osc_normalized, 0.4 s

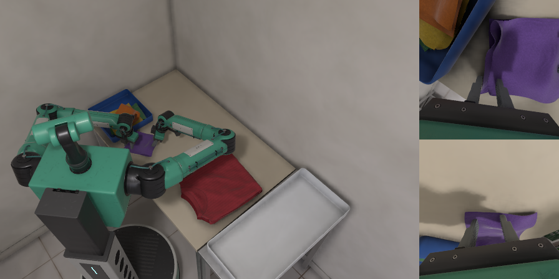R 538 -116 18, -4 42 -91, -100 -9 0, 44. L 490 15 20, 3 10 -99, -26 -96 -10, 28. Base. Camera -599 -552 1543, 61 7 -79, 11 -99 0

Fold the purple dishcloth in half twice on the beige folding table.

[0.000, 0.000, 0.000, 0.000, 0.000, 0.000, 0.20, -0.011, -0.040, -0.003, -0.039, 0.018, -0.001, 0.84, 0.000, 0.000, 0.000]
